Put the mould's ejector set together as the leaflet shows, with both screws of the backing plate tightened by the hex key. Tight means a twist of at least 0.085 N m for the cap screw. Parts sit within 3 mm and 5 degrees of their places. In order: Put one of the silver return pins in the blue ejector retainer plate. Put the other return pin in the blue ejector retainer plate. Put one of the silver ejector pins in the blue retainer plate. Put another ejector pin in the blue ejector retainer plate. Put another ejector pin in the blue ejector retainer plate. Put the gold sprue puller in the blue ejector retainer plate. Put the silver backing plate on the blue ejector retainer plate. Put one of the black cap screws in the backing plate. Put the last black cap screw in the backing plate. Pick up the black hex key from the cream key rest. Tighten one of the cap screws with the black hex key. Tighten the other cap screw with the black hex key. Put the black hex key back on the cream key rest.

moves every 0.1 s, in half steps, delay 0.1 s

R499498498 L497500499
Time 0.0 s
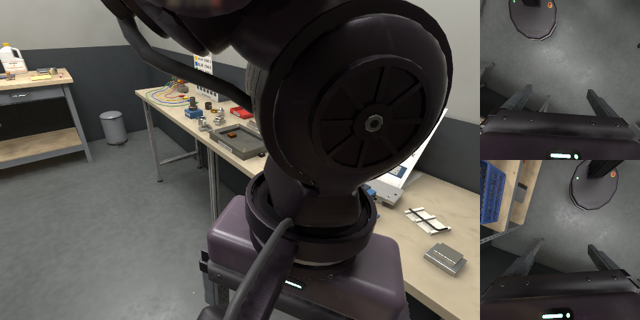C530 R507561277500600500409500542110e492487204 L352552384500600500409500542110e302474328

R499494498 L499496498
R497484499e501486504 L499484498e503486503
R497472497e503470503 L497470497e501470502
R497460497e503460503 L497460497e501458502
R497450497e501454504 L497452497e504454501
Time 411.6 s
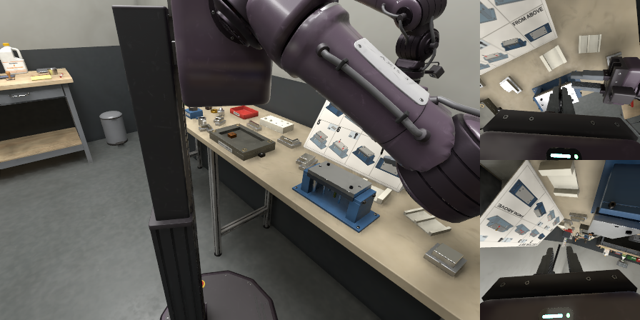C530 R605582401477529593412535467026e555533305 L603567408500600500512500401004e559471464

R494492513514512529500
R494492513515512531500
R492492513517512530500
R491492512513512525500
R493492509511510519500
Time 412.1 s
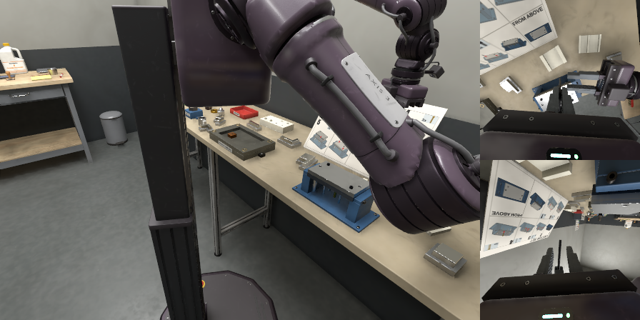C530 R604580404483508598402512482026e549541308 L603567408500600500512500401004e559471464

R494494506509506514500
R496496506506504511500
hold
hold
R496496501500500500500
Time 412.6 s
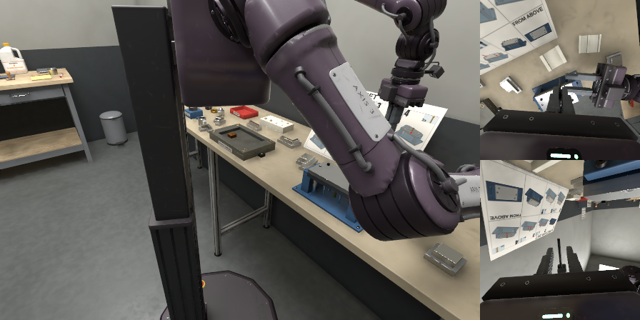C530 R603579405488499599401500488026e545545309 L603567408500600500512500401004e559471464

hold
R494498502
hold
hold
hold
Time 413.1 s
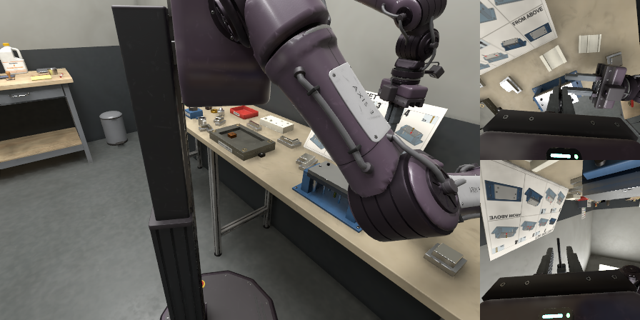C530 R603579405488499599401500488026e545545309 L603567408500600500512500401004e559471464

R498498505
R497498510
R496498512
R496498514
R495498517
R495498517
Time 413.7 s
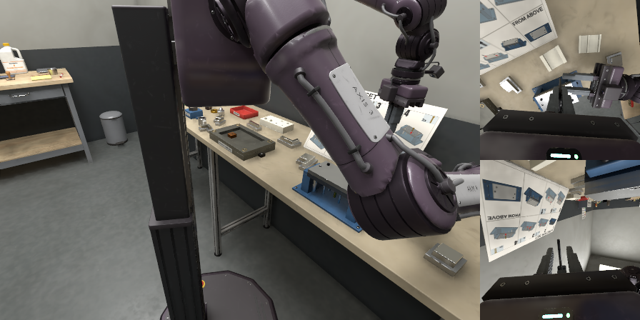C530 R603579407488499599401500488026e545546310 L603567408500600500512500401004e559471464

R496498514
R498498511
R497498510
R496498508
hold
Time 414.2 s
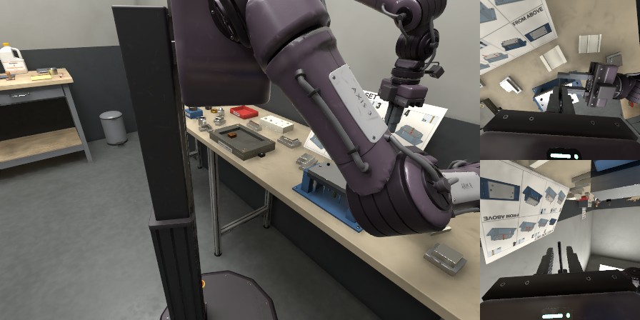C530 R603579411488499599401500488026e546547311 L603567408500600500512500401004e559471464

hold
hold
R496498501500500500474
hold
hold
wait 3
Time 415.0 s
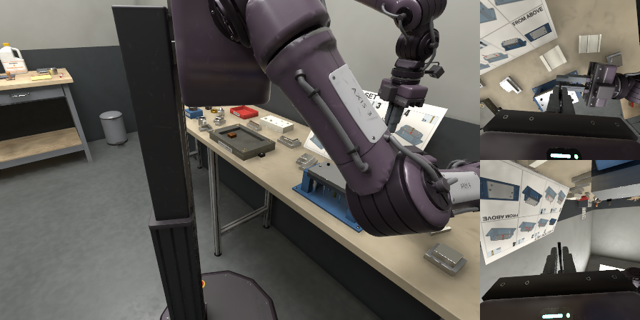C530 R603579411488499599401500488005e546547311 L603567408500600500512500401004e559471464

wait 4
L497500503500500500521
hold
hold
L496498501
hold
hold
hold
